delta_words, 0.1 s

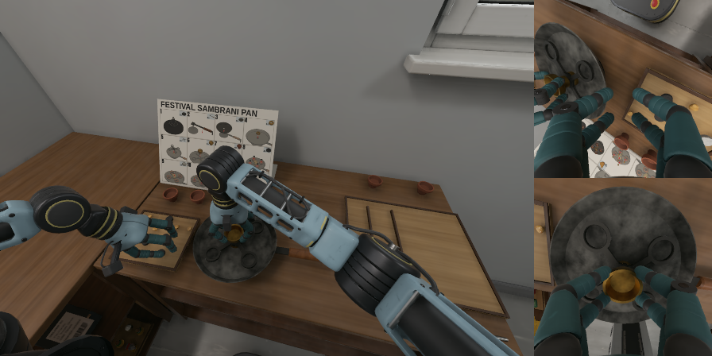R -84 484 285, 0 100 -1, 100 0 4, 27, tips 19 -22 130, 19 22 130, -19 22 130, -19 -23 131. L -247 478 250, 42 89 18, -88 45 -13, 23, tips 19 19 131, 19 -20 131, -19 -19 131, -19 20 131. Base. Head 12 45. Camera 584, 0 71 71, 100 0 0

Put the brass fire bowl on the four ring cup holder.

R right 1 down 1 cw 5 close 15t499514496i502477490m502477490r502524490 L right 0 open 1t500500500i500500500m500499500r500500500 B500500500
